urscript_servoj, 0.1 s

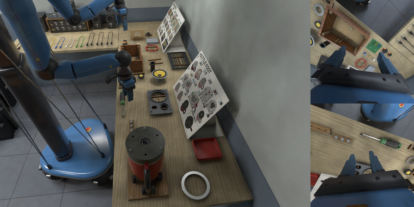R joints 9 -8 105 0 -97 -21, 381 -264 144, 0 -1 -100, -21 98 -1, 41. L joints 12 18 97 0 -114 -3, 520 309 270, 0 0 -100, -16 99 0, 94. Torso joints 827. Base. Camera 229 -1019 841, 27 66 -70, 93 -38 0
servoj([0.1546, -0.1431, 1.8347, -0.0061, -1.6913, -0.3693]) # right
rq_move(143) # right
servoj([0.2088, 0.3096, 1.6863, -0.0002, -1.9965, -0.0489]) # left
rq_move(0) # left
set_torso([0.827])
set_base([0.000, 0.000, 0.0000])

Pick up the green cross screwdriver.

servoj([0.0074, -0.1598, 1.7872, 0.0027, -1.6236, -0.5879]) # right
set_base([0.000, 0.000, -0.0003])
